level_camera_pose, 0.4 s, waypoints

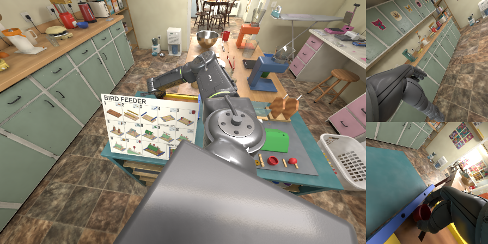R -147 556 619, 12 99 0, -8 1 100, 32, tips 12 16 104, 20 60 105, 4 60 105, -9 36 47, -18 35 43. L -500 365 15, -18 97 18, 68 26 -68, 81, tips 13 10 103, 18 -89 104, 3 -90 105, -11 -90 102, -24 -88 86. Base. Head -60 52. Camera 601, 0 79 61, 100 0 0
R463639405512599500492501600032t500500500i500500500m500500500r500500500l500500500 L375591254482597518568526432081t500500500i500500500m500500500r500500500l500500500 B500500500 E500500

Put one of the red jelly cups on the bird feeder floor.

R463640405512599500492501600017t502518496i499490498m501491497l501500500
